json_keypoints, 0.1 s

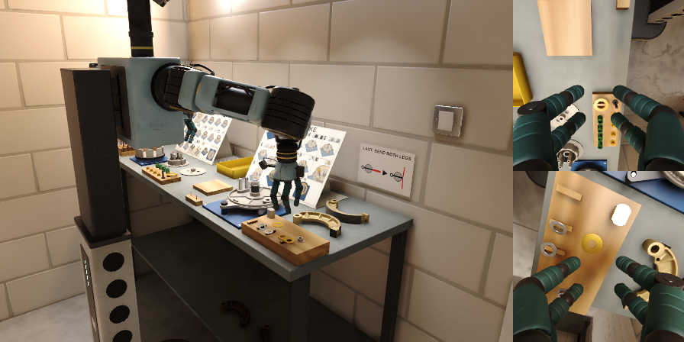R 361 -268 105, 1 -2 -100, 91 42 0, 39, tips 19 -28 131, 19 28 131, -19 27 131, -19 -27 131. L 303 335 200, 0 0 -100, -100 -3 0, 32, tips 19 24 131, 19 -24 131, -19 -24 131, -19 23 131. Base. Camera -319 -1090 527, 55 79 -29, 82 -57 0
{"right": {"points": [359.5, -265.0, 224.9, 333.8, -279.9, 105.0, 387.5, -255.2, 104.9], "thumb": [18.8, -27.8, 130.8], "index": [18.6, 27.5, 131.0], "middle": [-18.6, 27.5, 130.8], "ring": [-18.6, -27.1, 130.8]}, "left": {"points": [303.4, 334.3, 320.1, 277.0, 333.9, 200.3, 328.7, 335.2, 200.0], "thumb": [18.9, 23.8, 131.2], "index": [18.6, -24.1, 131.4], "middle": [-18.6, -23.6, 130.7], "ring": [-18.6, 23.4, 131.0]}, "base": [0.0, 0.0, 0.000]}

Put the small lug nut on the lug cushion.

{"right": {"points": [351.8, -324.1, 217.1, 332.4, -347.1, 97.3, 371.4, -303.3, 96.9], "thumb": [18.8, -27.7, 130.8], "index": [18.6, 26.8, 131.0], "middle": [-18.6, 27.0, 130.6], "ring": [-18.6, -26.5, 130.6]}, "left": {"points": [303.3, 334.1, 320.2, 276.9, 333.9, 200.3, 328.6, 335.1, 200.1], "thumb": [18.4, 24.4, 131.1], "index": [18.6, -24.0, 131.4], "middle": [-18.6, -24.2, 130.8], "ring": [-18.6, 23.9, 131.1]}, "base": [0.2, 0.0, 0.000]}
